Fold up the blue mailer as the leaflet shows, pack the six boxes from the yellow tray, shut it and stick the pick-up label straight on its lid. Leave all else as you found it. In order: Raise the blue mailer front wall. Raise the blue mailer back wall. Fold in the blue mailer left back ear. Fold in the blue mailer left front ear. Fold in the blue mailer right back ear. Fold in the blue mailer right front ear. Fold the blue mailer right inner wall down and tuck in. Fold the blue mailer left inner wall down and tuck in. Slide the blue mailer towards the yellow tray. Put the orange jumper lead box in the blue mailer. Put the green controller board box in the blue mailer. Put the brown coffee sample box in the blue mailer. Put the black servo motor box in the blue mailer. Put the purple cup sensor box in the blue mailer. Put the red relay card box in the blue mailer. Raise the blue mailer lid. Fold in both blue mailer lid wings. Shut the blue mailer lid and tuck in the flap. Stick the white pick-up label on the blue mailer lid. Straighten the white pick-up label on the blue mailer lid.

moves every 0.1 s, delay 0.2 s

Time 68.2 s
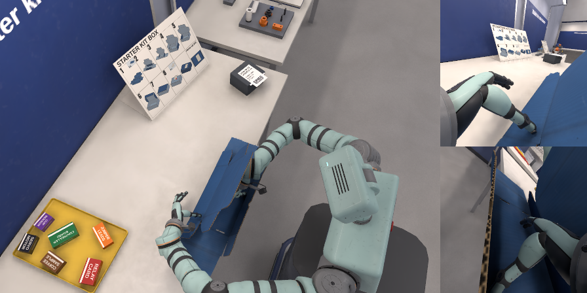C559 R511834387498600501414499449081t513468588i518610590m505611591e578804454 L475819379563561547553511416081t514510603i518411604m503410605e498760289

L505505500
Lt496507497
hold
Rt501503503 Lt495508496
Rm496487506
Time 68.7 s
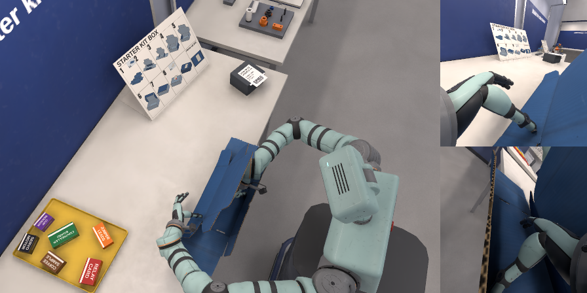C559 R511834387498600501414498449081t513468588i518610590m505610591e578804454 L476820379563561547553510416081t515509604i518411604m503410605e498760289

hold
Lt494509496
Rm496487506 Lt494509495
hold
Rm495487506
Lt494509496
Lt494508496
hold
L504505500t494507496
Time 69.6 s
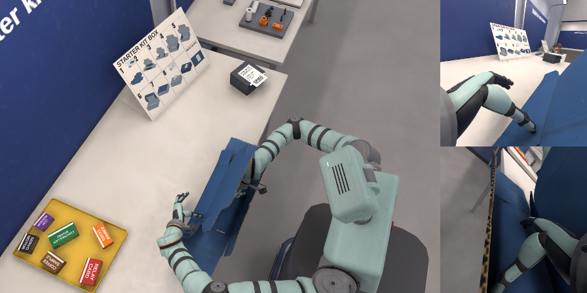C559 R512834387498600501414499448081t513469589i518610590m504610591e578804454 L476820379563561547553510416081t514510603i518411604m503410605e498760289

hold
Lt493506496
Rt502503504
Lt493505497
Rm495488506
hold
Rt501503503
hold
hold
Rm496489506
hold
Rt501503502 Lt493506497
Rm497489505
hold
Rt502503502m497490505
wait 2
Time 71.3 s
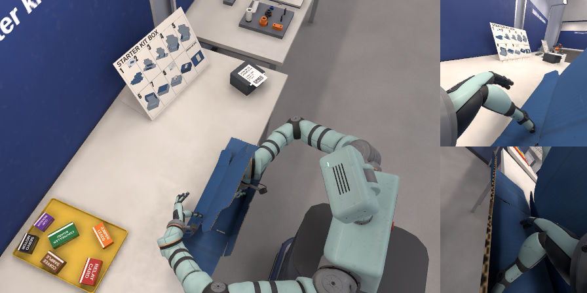C559 R512834387498600501414498448081t513469588i518610590m503610591e578804454 L477820379563561547553510416081t513508603i518411604m503410605e498760289

hold
Rt501503503m497491505
Lt492506497
hold
hold
hold
Rt502503504m497491505
Rm497492505
hold
Rm497492504
hold
Rt501503502
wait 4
Rm497493504
hold
Lt492505496
hold
hold
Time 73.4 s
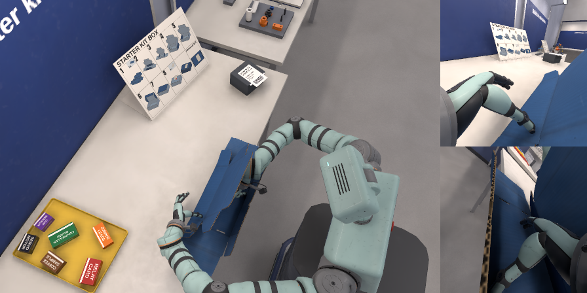C559 R512834387498600501414499449081t513469589i518610590m503610591e578804454 L476820379563561547553510416081t513509603i518411604m503410605e498760289

hold
Rm497493504 Lt493505497
hold
Rm497494504 L501504499501500500500
hold
Lt493506497
L502503499
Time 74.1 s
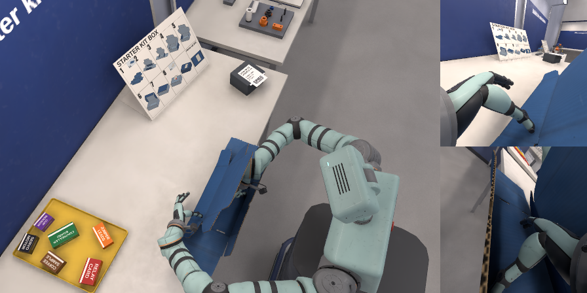C559 R512834387498600501414499449081t513469589i518610590m503610591e578804454 L477820379563561547553510416081t513508602i518411604m503410605e498760289

Lt494506497
hold
Rm498494504
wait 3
L499501501
Rt501503503 L496498502t495506497
Rm497495504 L493496502502498498500
L491494501503496496500
L489494501504495494500
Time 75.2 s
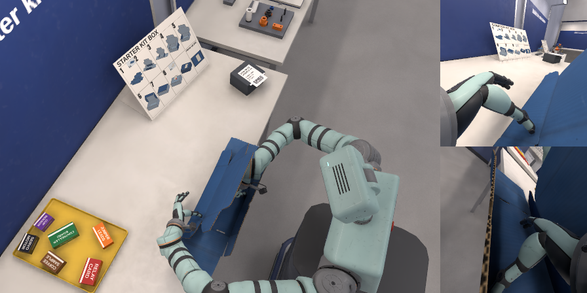C559 R512834387498600501414499449081t513469589i518610590m504610591e578804454 L476819380563561547553510416081t513510602i518411604m503410605e498760290

L487494501505494492500
L488495501505493491500t500502499
L489497501505493491500t501502499
L490498501505493491500
L490499501505494491500t502501500
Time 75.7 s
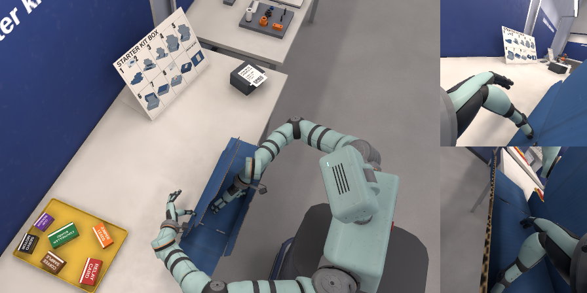C559 R512834387498600501414499449081t513469589i518610590m504610591e578804454 L470816381566550557562508422081t508513600i518411604m503410605e497764290

L490500501504494492500
L491500501504495493500t502501500
L494500501503496494500
L496500501502497496500t502501500
L498500500
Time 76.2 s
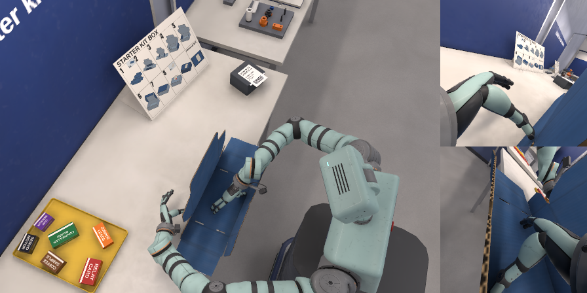C559 R512834387498600501414499449081t513469589i518610590m504610591e578804454 L464815382566534567571503429081t510514600i518411604m503410605e497769291

Rm497496503
hold
hold
L497500500501498498500t501500500
Rm496496503 L493501500502495497500
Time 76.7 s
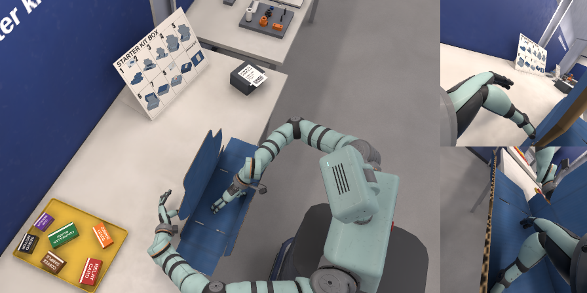C559 R512834387498600501414499449081t513469589i518610590m504610591e578804454 L463815382565530570573502431081t512514600i518411604m503410605e497770291

L490503498502493497500t501499501
L488504496502492497500t501500500
L488505495502492498500
L487506494501492499500t500499502
L487506492501492499500t500498503
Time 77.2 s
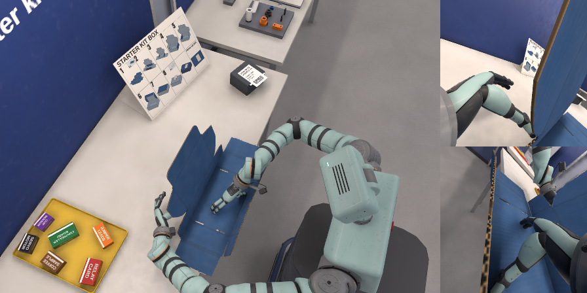C559 R512834387498600501414499449081t513469589i518610590m503610591e578804454 L458817381558525577580501440081t513514600i518411604m503410605e497773290

L488505490502494499500
L489506489502495499500t500498501
L489506490502495499500
L490506489502495499500
L491505488502495499500
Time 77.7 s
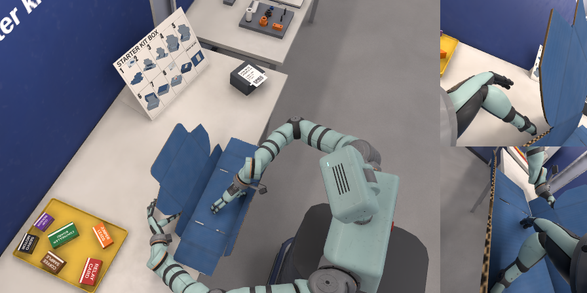C559 R512834387498600501414499449081t513469589i518610590m503610591e578804454 L451820377549521585586501450081t513511603i518411604m503410605e498777287

L492504487502496499500
Rm497497502 L493503489502496499500
L495503492501497499500
L497502495501498500500
L499501497
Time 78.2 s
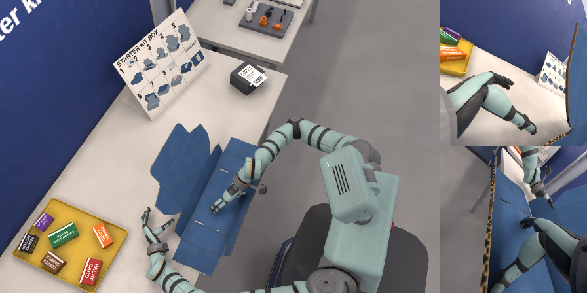C559 R512834387498600501414499449081t513469589i518610590m503610591e578804454 L445823370542517589590500457081t513510603i518411604m503410605e499781284

hold
Rt502503502
hold
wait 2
L503498497
Rt502503503 L506498494
